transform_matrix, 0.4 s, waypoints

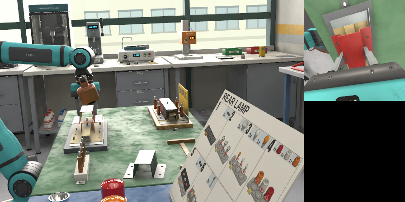R 332 35 84, 0 1 -100, 96 29 0, 55. Camera 869 -1365 442, -18 96 -21, 98 18 -4
matrix: -0.288 0.958 0.000 0.332 0.958 0.288 0.008 0.035 0.007 0.002 -1.000 0.084; gripper: 0.055

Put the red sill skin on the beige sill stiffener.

matrix: -0.288 0.958 0.000 0.333 0.958 0.288 0.007 0.035 0.007 0.003 -1.000 0.073; gripper: 0.045
